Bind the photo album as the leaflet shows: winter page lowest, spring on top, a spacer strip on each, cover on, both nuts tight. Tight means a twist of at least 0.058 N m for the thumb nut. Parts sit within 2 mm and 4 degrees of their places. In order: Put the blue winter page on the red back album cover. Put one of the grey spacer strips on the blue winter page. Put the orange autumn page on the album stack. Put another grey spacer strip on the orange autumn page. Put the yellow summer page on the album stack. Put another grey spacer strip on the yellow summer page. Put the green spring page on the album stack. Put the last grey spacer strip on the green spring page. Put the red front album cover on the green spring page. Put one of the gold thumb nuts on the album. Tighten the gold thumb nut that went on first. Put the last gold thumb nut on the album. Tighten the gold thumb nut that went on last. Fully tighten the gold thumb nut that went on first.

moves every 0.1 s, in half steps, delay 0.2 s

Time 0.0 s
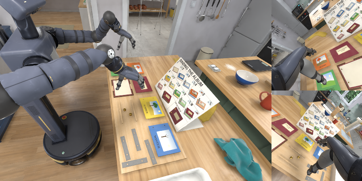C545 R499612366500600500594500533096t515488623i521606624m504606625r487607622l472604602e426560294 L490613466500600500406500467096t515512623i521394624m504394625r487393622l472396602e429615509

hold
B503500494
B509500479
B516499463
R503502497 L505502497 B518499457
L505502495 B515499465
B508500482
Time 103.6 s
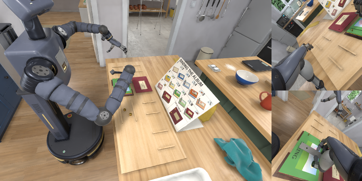C545 R488668438497600499484501599010t518529607i518563608m507544566r490541559l478540553e469642348 L468653513500600500400500504096t515536607i521371608m504370609r488370605l470377586e372614549

R482508550
R487512530
R493510514
hold
hold
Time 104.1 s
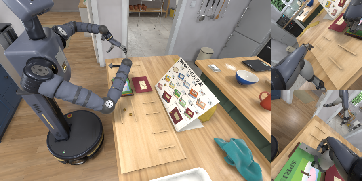C545 R482670453497600499479500598010t518529607i518563608m507544566r490541559l478540553e469643357 L468653513500600500400500504096t515536607i521371608m504370609r488370605l470377586e372614549

R499500498
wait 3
L498500501
hold
hold
L499500498
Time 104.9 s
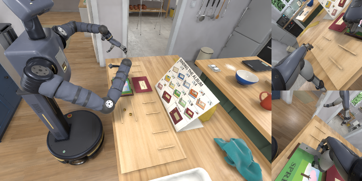C545 R482671454497600500480500598010t518529607i518563608m507544566r490541559l478540553e469643358 L468653513500600500400500504096t515536607i521371608m504370609r488370605l470377586e371614549

hold
R500502500499498504500
R499504498501498510500
R501508498502498514500
R501510496500496516500e501500502
R501510498500498515500
R500506500
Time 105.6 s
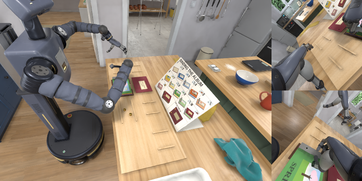C545 R482672453489599500478498598010t518529607i518563608m507544566r490541559l478540553e469644359 L468653513500600500400500504096t515536607i521371608m504370609r488370605l470377586e371614549

R498506501
R500506500
R500506500
R500506500
R498508501
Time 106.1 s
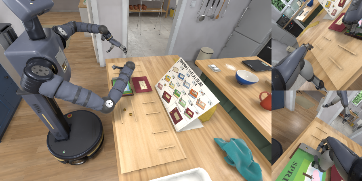C545 R482674453484599500478497597010t518529607i518563608m507544566r490541559l478540553e469644359 L468653513500600500400500504096t515536607i521371608m504370609r488370605l470377586e371614549

R498508501
R500508500
R500508500
R498506501
hold
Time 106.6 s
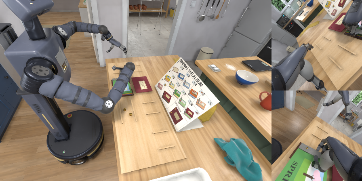C545 R482676453484599500478497597010t518529607i518563608m507544566r490541559l478540553e468645359 L468653513500600500400500504096t515536607i521371608m504370609r488370605l470377586e371614549

hold
R500500500
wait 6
Lt501496504i499504504m499513504r500506503l500499499
Lt501489510i497512510m499551504r499534510l501514512
Lt499482513i495519513m501577482r500576494l504551519
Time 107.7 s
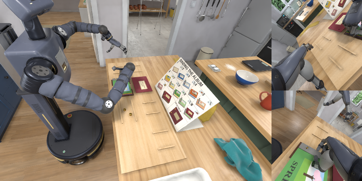C545 R482676453484599500478497597010t518529607i518563608m507544566r490541559l478540553e468645359 L468653513500600500400500504096t515535607i521372609m504373610r488371605l470377586e371614549

Lt498482512i495521512m502569462r502580466l508579497
Lt501486508i497513507m503537464r503554455l508569466
Ll505535456
Lt501497501m500502494l502508472
Lm500501497
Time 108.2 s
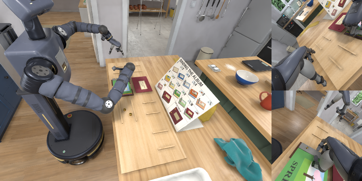C545 R482676453484599500478497597010t518529607i518564608m507544566r490541559l478540553e468645359 L468653513500600500400500504073t515513623i515394624m506455578r490459572l478461570e371614549

Rt499501499i500497498 Lt499494501i500506501r500500496l500500497
Rt499500500i500499500 Lt500490501i500505501
Rt500499500i500501500 Lt500491501i500505500
Rt500497501i500503500 Lt500494500i500500499
Rt500495502i500504500
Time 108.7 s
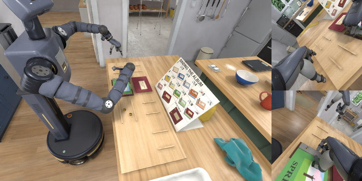C545 R482676453484599500478497597010t517529606i518564608m507544566r490541559l478540553e468645359 L468653513500600500400500504058t515503624i515405627m506456575r490460566l478461559e371614549

Rt499493501i499508500m500500501r500500501l500500501 Li500497498
R499500498t499492500m500499505r500499504l500500502 Li500496498
Rt499493499i499504499m500500506r500499505 Li500496498
Rt500495499m500500506 Lt500498500i500492498
Rl500500502 Lt500494501i500497499m500500498r500500499l501500499
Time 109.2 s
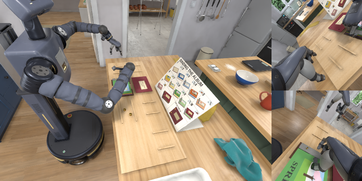C545 R482676453484599500478497597022t516521607i517572608m507543570r490540562l478540555e468645359 L468653513500600500400500504054t515501624i515407627m506456575r490460566l478461559e371614549

Rm500500502r500500502 Lt500500501i500497498m500500499r501500500l501500500
Rt501500500r500500502 Li500499499
Rm500500501l501500502 Lt500503500m500500501
Rt501501500 Li500496498
Rt501502500 Li500496498r499500500
Rt499502500l500499501 Li500496498
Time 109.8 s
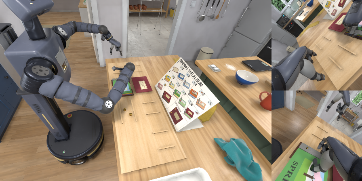C545 R482676453484599500478497597024t517519606i517572607m507544574r490540566l478540558e468645359 L468653513500600500400500504054t515500625i515407627m506456574r491460566l479461559e371614549

Lt500498500i500494499
Rt499501500 Lt500493501i500499500m500500497r500500497l500500498
Lt500491501i500502501
Lm500500497r500500497l501500497
Lm500500497r500500497l501499497
Lt500497500i500502500m500500497r500500497
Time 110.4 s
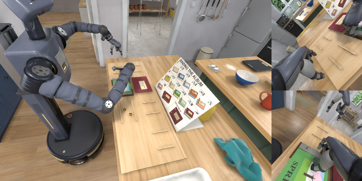C545 R482676453484599500478497597022t517521606i517572607m507544574r490540566l478539559e468645359 L468653513500600500400500504045t515493626i516408627m506456572r490460564l479461557e371614549

Lm500500497r500500497l500500498
Lt500509499i500492498m500500503r500500502l500501502
Li500495498m500500506r500500505l500501505
Lt500505499i500495499m500500505l500500504
R500490500 Lt500495500i500504501m501500500r500499500l500499501
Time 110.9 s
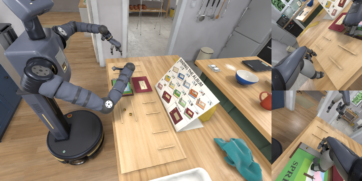C545 R482676453484599500478497597022t517521606i517572607m507544574r490540566l478539559e468645359 L468653513500600500400500504051t515497625i515405626m506456572r490460563l479461557e371614549

R502466499 Lt500502500i500499500m500500501r500500501l500500501
R514450492500506500500t500501500 Lt500501500i500501500
R538452473500526500500 Lt500506499i500496498
R558468455502546501500 L508502492t500501500i500498500
R569484448502558501500 L529504476498498501500t500495500i500504500m500500498r500499498l500500499
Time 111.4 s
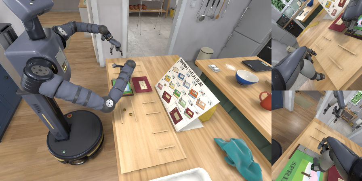C545 R485668451484599501486497599021t517522606i517572607m507544574r490540566l478539559e470642357 L468653513500600500400500504052t515498625i516405626m506456575r490460566l479461560e371614549

R567496449501562502500 L551510457496494499500t500501500i500502500m500500499r500499500l501500500
R562502454501564504500 L571516442493490498500
R559502457501566504500 L585518432491486498500m500500501r500500501l500500501
R555502456501566502500 L589518424489486499500
R552502455501564502500 L593520421487484497500
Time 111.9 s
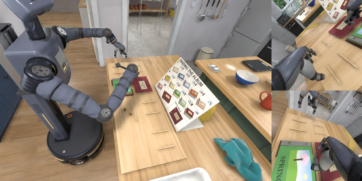C545 R503666439485598511542496591021t517522606i517572607m507544574r490540566l478539559e468643342 L482656501501600495400501497054t515500625i516406626m506456574r490459566l479461560e391629544

R552500455501564502500 L595520421487484497500
R556500454499564504500 L593520423487484497500
R560502453499566504500 L589518429489484499500
R564502452499564504500 L580520437491486498500
R562504452499556502500 L566524445493490498500
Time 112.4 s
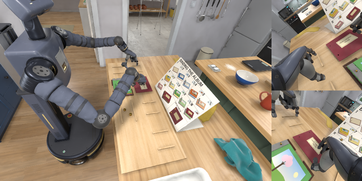C545 R518666427491598518586498551021t517522606i517572607m507544574r490540566l478539559e466644337 L507661480503599483401500483054t515500625i516406626m506456574r490459566l478461560e417640526

R555508456499542502500 L547532460496494499500e533508462
R539518469500524500500 L526538481
R523520484 L511534495
R507514494 L502520501
hold
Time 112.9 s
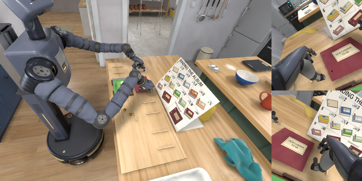C545 R531669417496598521598500521021t517522606i517572607m507544574r490540566l478539559e465645337 L518669471504598480402500478054t515500625i516406626m506456574r490459566l478461560e426643517

L498500501
R500500500
R501504502t499493501i499507500 L500504500
R499510502t498488510i498515513 L499512498
R499520504t499483516i499521518 L499522496
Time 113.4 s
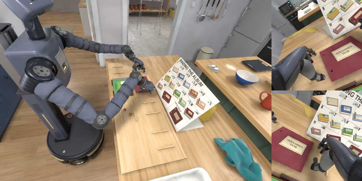C545 R531670417496598520598499522023t517521606i516573608m507544574r490540566l478539559e465645337 L518670471505598480402500478054t515500625i516406626m506456574r490459566l478461560e425644517

R500526506t497485516 L499528496
R500526506t500489509 L501528496
R500522506t501495503i500501501 L501522496
R497516505 L500514494
R496508509t501498500 L501506489
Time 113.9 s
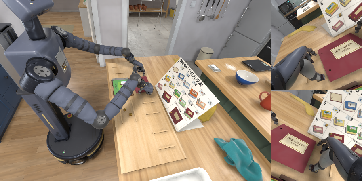C545 R531676418496598520598500522053t515501624i515594625m507544574r490540566l478539559e464647338 L519676471504598480402500478054t515500625i516406626m506456574r490459566l478461560e424646516

R497502511t499499500 L503502487
R499500511t499499500 L503500489
R498500507e505494503 L502498493
hold
L501500496498500499500
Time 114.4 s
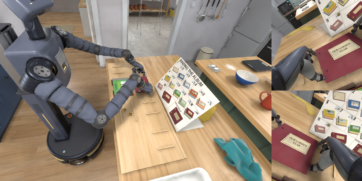C545 R530677421496598520598500522055t513499624i514594625m507544574r490540566l478539559e464648339 L519677468504598480402500478055t513501624i515406626m506456574r490459566l478461560e425647514

Rt502500500 L501500496
Rt503500500 Lt503500500
R497492505i502499500 L501492496t504500500
R497478505 L498478494
R490460503 L492462492
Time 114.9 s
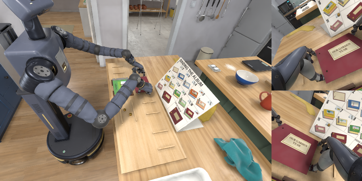C545 R530677421496598520598500521055t513500624i514595625m507544574r490540566l478539559e464647339 L519677468505598480403500478055t513501624i515406625m506456574r490459566l478461560e425647514

R472446497t504499500 L472448489t505500501
R446446492i502500500 L446450483
R413466484t505499500 L415470475t506500500
R393488479 L394490468t505501500e456512530
R390498478i502500501 L396498468t503496501i501504501m500500499r500500499l501500499
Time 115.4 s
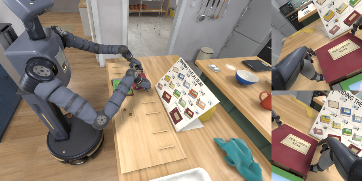C545 R520667418497598520598499521055t513499624i515594625m507544574r490540566l478539559e463646334 L509667466505598480403501478055t513501625i514406625m506456574r490459566l478461560e422646518

R402500481e473510460 L409498470t502491501i501509501m500500497r500500497l501500497
R419498484t506500501 L425498475499502502500t502492501i501508501
R435500488 L439500481t503492501i501508501m500500497r500500497l501500497
R450504493 L457504485t503495500i501504500m500500497r500500497l501500497
R468506496i502501500 L470506489t503498500i501501500m500500497
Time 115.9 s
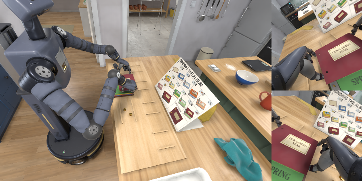C545 R498666412497598520598499521055t514499624i515594626m507544574r490540566l478539559e457649325 L488667460505598480403501478049t512497625i514410626m506456572r490459563l479461557e413649523

R485504500501500502500t502504500i501497500m500500499r500500499l501500500 L485504492t504500500i502499500m500500497r500500497
Rt500506501i500495501m500500497r500500497l501500498 Lt504502500i502499500r499499498l500499499
R497500505 Li502499500m501500500r499499500l499499500
Rm500500497r500500497l501500497 Lt503502500i501498500m500500502r500500502l499499501
R494502502t502504500i501496500m500500497r500500497 L497500495500502500500t503502500m500500503l500500502
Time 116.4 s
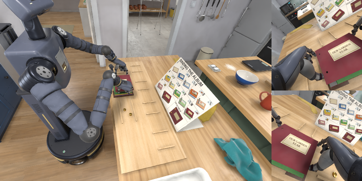C545 R493667411496598520598500521052t513501625i514592626m507544572r490540564l479539558e455650322 L483668459505598480402500478049t512497625i514409626m506456568r490459560l479460554e410650524

R485508498m500500497l500500498 L489504490m500500503r500500503l501500502
R480512495502500501500m500500497r500501498l500501498 L484506488502502501500t503502500l501500502
R485508498m500500497r500501498 Lt503502500i501498500m500500502
Rt503500500i502499500m500500499 Lr500500501l500500501
Rt503499500i502500500m500500501r500501500
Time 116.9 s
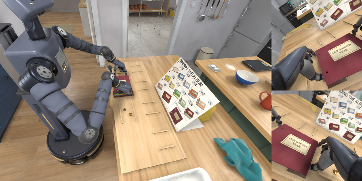C545 R490669410496598521598500520049t512503625i513591626m507544567r490541560l479540554e453651320 L480669457504598481402500479050t512498624i514409626m507456571r490459563l479460557e410651524

Ri501501500m500500502r500500501l500500501 L499500498m500500501r500501501l500501501
R499500502501498502500t502498500m500500503r500500502l500499502
R501502504500496500500m500500503r500500503l500499503 L499502498498498501500
R503504505500496500500i501501500 L499504498t503502500
R502504506m500500502r500500502 L501506498498498499500
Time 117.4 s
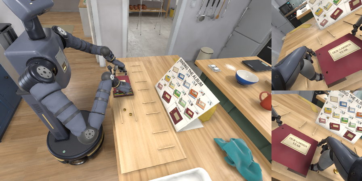C545 R491669410495598521598500521051t513502625i513592625m507544570r490541562l478540556e453651320 L480669458504598481402499478050t512498624i514408626m506456573r490460565l479461558e410651524

R499504504m500500502l501500501 L501504498
R497506503i502501500r500500501 L499504496
R497508503r500500501 L499506496
R497508503l500500501 L499508496
R497508503 L499510496
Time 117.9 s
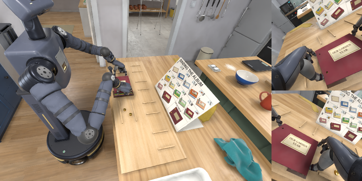C545 R491671410495598520598501522052t512502625i513593625m507544572r490541564l479539558e452651320 L480670458504598480403500477051t512498624i514408626m506456573r490460565l479461558e409651523

R497508503m500500501 L499510496
R497508503r500500501 L498508494
hold
Rt503498500 L499500496
hold
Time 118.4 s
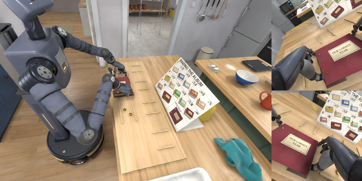C545 R491673410495598520598501522052t513502625i514593625m507544573r490541565l479539559e451652320 L480673458504598480403500477051t512498624i514408626m506456573r490460565l479461558e408652523

hold
R501500502 L499500498t503502500r500500501
R501500498t502496500i501502500 L498500501t503504500i501496500m500500501l500500501
R502498491t502494500i501505500m500500501l500500501 L498498507t503506500i501494500
R500494485t502494500i501506500r500500501 L497498513t503507500i501494500m500500501r500500501
R500470485t501496500 L497498511t502505500i501496500
R502444483
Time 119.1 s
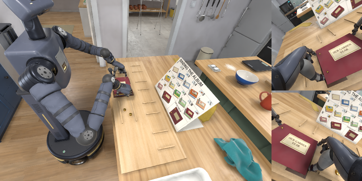C545 R491673409495598521597501522060t515496625i515598625m507544574r490541565l478539559e451651318 L480673459504598480403500477059t514504624i514402626m506456574r490460566l478461559e407652525

R512438451496500499500
R518448412494500500500e487444429 L500496500
R523458386494500500500 L499474498
R527466375493500498500 L499452490500502500500
R528472372491500498500 L506452459502508499500e554486477
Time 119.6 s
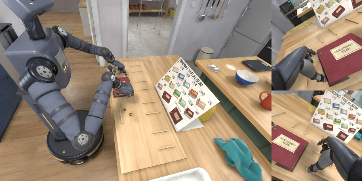C545 R494660395495598518597501522062t515494625i515599625m507544574r490541566l478539560e451644311 L480672460504598480403499477062t515506624i515400626m506456574r490460566l478461559e406651525

R527476370491500498500 L514466422506514498500
R529476370491500498500 L522482395508522498500
R529474370491500498500 L524494380508528498500
R527470370489500499500 L522500374510530497500
R525470371489502497500 L520502374509532495500
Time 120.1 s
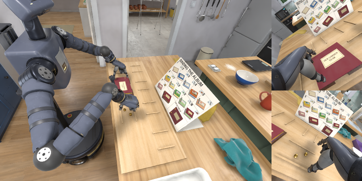C545 R503652357497600509597501522062t515494625i515599625m507544574r490541566l478539560e431619284 L484663439503599484400501493062t515506624i515400626m506456574r490460566l478461559e425650511

R526472373491502496500 L518500375510534497500e560482416
R523474378493500498500 L517500377510536497500
R520476391494500500500 L515498380510534497500
R516482407496500499500 L514500382510532499500
R514486430498500499500 L515500386508528500500e544456416
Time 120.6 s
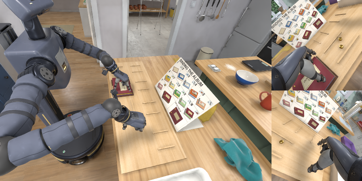C545 R509645324499600501598501522062t515494625i515599625m507544574r490541566l478539560e417594278 L489663406501600493403503524062t515506624i515400626m506456574r490460566l478461559e441646487

R513488447498500499500 L517502392506524498500e545434430
R507494473 L515510409504518499500e536434443
L512522430502512499500e525444454
Re499506498 L509534463500506500500e515464477
R499500502 L505538488e508480498
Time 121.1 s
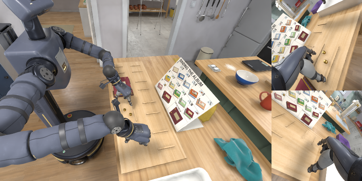C545 R512643312500600500598500522062t515494625i515599625m507544574r490541566l478539560e414590278 L492666380500600500410500543062t515506624i515400626m506456574r490460566l478461559e451631469

L502526501e503494505
R500498500
hold
hold
L500506500t500496500i500502500e502494499
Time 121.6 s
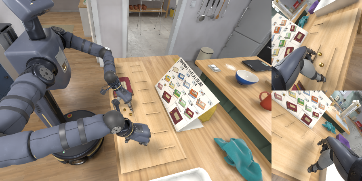C545 R512643312500600500598500522062t515494625i515599625m507544574r490541566l478539560e414591277 L493671378500600500410500543062t515506624i515400626m506456574r490460566l478461559e452629468

L502514499t500488500i500509500e502492501
L502518499t500488500i500509500e502492501
L500520500t500489500i500509500e502494499
L500518500t500489500i500509500
L501516502t500488500i500509500
